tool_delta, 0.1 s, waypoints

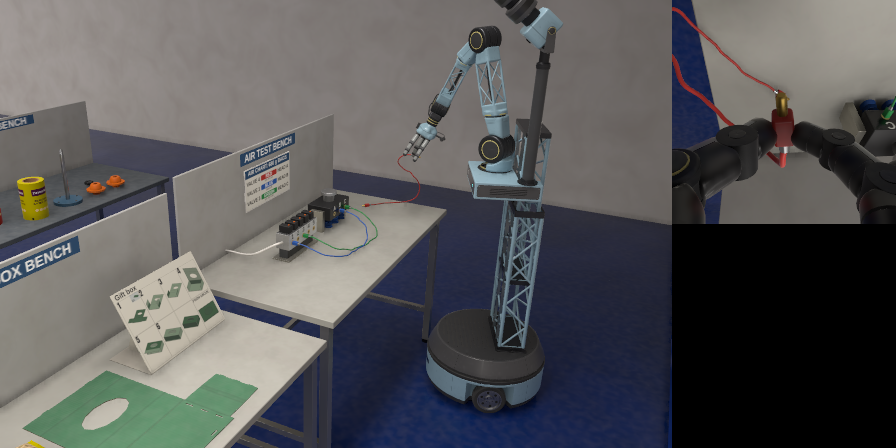R 444 914 3306, -40 92 5, -41 -12 -90, 9, tips 0 -17 174, 30 95 176, 0 15 177, -30 95 176. Base. Camera 1247, 1 37 93, 100 -2 0

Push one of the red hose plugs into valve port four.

R490559562500503519492t500526486i500500500m500457473r500500500 B500500500
